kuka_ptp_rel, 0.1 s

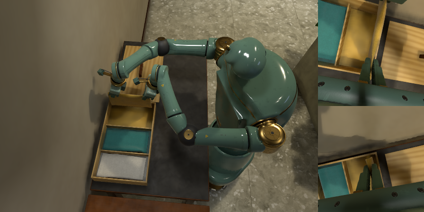R joints 99 25 -69 70 103 -119 99, 688 -203 948, 30 -10 -95, -32 -95 0, 7. L joints 96 -13 -69 74 98 -123 103, 536 -151 949, 35 -12 -93, -32 -95 0, 6. Torso joints 211. Base. Camera 614 505 1958, -12 -50 -86, -97 23 0

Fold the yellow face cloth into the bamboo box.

R: PTP_REL {A1 -1.09, A2 0.05, A3 -0.05, A4 0.16, A5 -1.32, A6 1.20, A7 -0.50}
R: GRIP(7.8)
L: PTP_REL {A1 -1.17, A2 0.20, A3 -0.60, A4 0.21, A5 -1.49, A6 1.06, A7 -0.56}
L: GRIP(7.4)
